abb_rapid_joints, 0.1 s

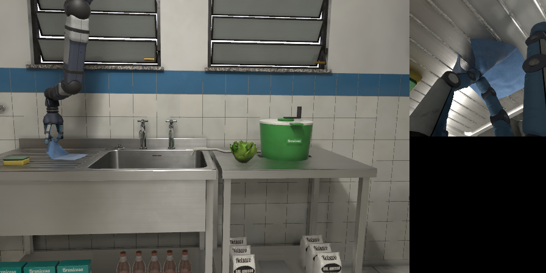R joints -43 11 78 1 -89 132, 264 247 990, 0 0 -100, -1 -100 0, 0, tips 0 -8 148, 96 0 143, 0 7 147, -89 0 146. Torso joints 681. Base. Camera -1385 -476 1229, 99 -6 -13, -6 -100 1
MoveAbsJ [-43.4,10.6,78.1,1.4,-88.7,132.4], vmax, fine, tool0;
g_MoveTo 0.0;
Set_thumb [0.0,-7.7,147.8];
Set_index [95.7,0.0,143.3];
Set_middle [-0.3,7.1,147.1];
Set_ring [-89.2,-0.2,145.6];
Set_torso [680.5];
Set_base [0.0,0.0,0.0];

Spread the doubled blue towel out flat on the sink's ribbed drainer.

MoveAbsJ [-43.1,10.5,74.2,1.8,-84.3,132.8], vmax, fine, tool0;
Set_thumb [0.0,3.2,142.0];
Set_index [100.4,0.0,140.1];
Set_middle [-0.3,-7.0,139.4];
Set_ring [-89.1,-0.2,145.6];
Set_base [-0.1,-0.3,0.0];
